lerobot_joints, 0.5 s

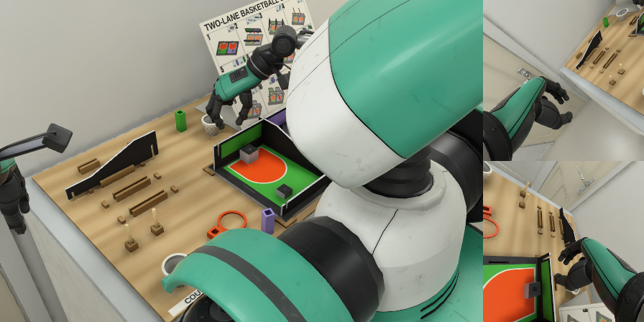R joints 83 67 -73 105 93 -55 -25, 534 -215 137, 15 -4 -99, 54 84 5, 27, tips 14 26 124, 24 68 126, 6 68 126, -10 40 66, -22 39 60. L joints 78 84 -50 124 88 -74 21, 445 279 243, 0 0 -100, -94 34 -1, 24, tips 15 -27 124, 24 -67 125, 6 -66 125, -10 -40 66, -22 -40 59. Torso joints 255. Base. Camera -110 368 707, 57 -54 -62, -69 -72 0
{"right_j1.pos": 82.8, "right_j2.pos": 66.6, "right_j3.pos": -73.4, "right_j4.pos": 104.9, "right_j5.pos": 93.2, "right_j6.pos": -55.2, "right_j7.pos": -24.9, "right_grip.pos": 28, "right_thumb_x.pos": 14.4, "right_thumb_y.pos": 26.0, "right_thumb_z.pos": 124.5, "right_index_x.pos": 23.7, "right_index_y.pos": 67.6, "right_index_z.pos": 125.6, "right_middle_x.pos": 6.0, "right_middle_y.pos": 67.7, "right_middle_z.pos": 125.7, "right_ring_x.pos": -10.1, "right_ring_y.pos": 40.0, "right_ring_z.pos": 65.6, "right_little_x.pos": -21.7, "right_little_y.pos": 39.4, "right_little_z.pos": 59.9, "left_j1.pos": 77.9, "left_j2.pos": 84.1, "left_j3.pos": -49.9, "left_j4.pos": 123.9, "left_j5.pos": 87.7, "left_j6.pos": -74.0, "left_j7.pos": 20.8, "left_grip.pos": 25, "left_thumb_x.pos": 15.5, "left_thumb_y.pos": -27.0, "left_thumb_z.pos": 124.3, "left_index_x.pos": 23.8, "left_index_y.pos": -66.5, "left_index_z.pos": 125.5, "left_middle_x.pos": 6.4, "left_middle_y.pos": -66.4, "left_middle_z.pos": 125.5, "left_ring_x.pos": -9.7, "left_ring_y.pos": -40.5, "left_ring_z.pos": 66.2, "left_little_x.pos": -21.6, "left_little_y.pos": -39.5, "left_little_z.pos": 59.3, "t1.pos": 255.4, "forward.pos": 0.0, "left.pos": 0.0, "turn_left.pos": 0.0}

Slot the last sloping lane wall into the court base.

{"right_j1.pos": 87.9, "right_j2.pos": 51.7, "right_j3.pos": -78.3, "right_j4.pos": 100.5, "right_j5.pos": 71.1, "right_j6.pos": -58.6, "right_j7.pos": 9.9, "right_grip.pos": 28, "right_thumb_x.pos": 14.5, "right_thumb_y.pos": 26.0, "right_thumb_z.pos": 124.5, "right_index_x.pos": 23.7, "right_index_y.pos": 67.6, "right_index_z.pos": 125.5, "right_middle_x.pos": 6.0, "right_middle_y.pos": 67.8, "right_middle_z.pos": 125.7, "right_ring_x.pos": -10.2, "right_ring_y.pos": 40.1, "right_ring_z.pos": 65.4, "right_little_x.pos": -21.5, "right_little_y.pos": 39.4, "right_little_z.pos": 60.1, "left_j1.pos": 77.8, "left_j2.pos": 84.1, "left_j3.pos": -49.9, "left_j4.pos": 123.8, "left_j5.pos": 87.7, "left_j6.pos": -73.8, "left_j7.pos": 20.7, "left_grip.pos": 26, "left_thumb_x.pos": 15.3, "left_thumb_y.pos": -26.7, "left_thumb_z.pos": 124.2, "left_index_x.pos": 23.8, "left_index_y.pos": -66.4, "left_index_z.pos": 125.4, "left_middle_x.pos": 6.5, "left_middle_y.pos": -65.9, "left_middle_z.pos": 125.5, "left_ring_x.pos": -9.7, "left_ring_y.pos": -40.5, "left_ring_z.pos": 66.3, "left_little_x.pos": -20.7, "left_little_y.pos": -39.5, "left_little_z.pos": 58.9, "t1.pos": 255.9, "forward.pos": 0.0, "left.pos": 0.1, "turn_left.pos": 0.0}
